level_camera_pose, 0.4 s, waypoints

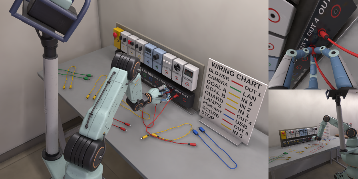R 184 968 1301, 75 22 63, -17 98 -14, 7, tips 0 -11 144, 10 6 144, -9 6 144. Base. Camera 1044, 0 59 81, 100 1 0
R546742575575522563483598486007t500500500i500500500m500500500 B500500500

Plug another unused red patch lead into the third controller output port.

R548742577575522563483598486012t500520488i476486481m525485481
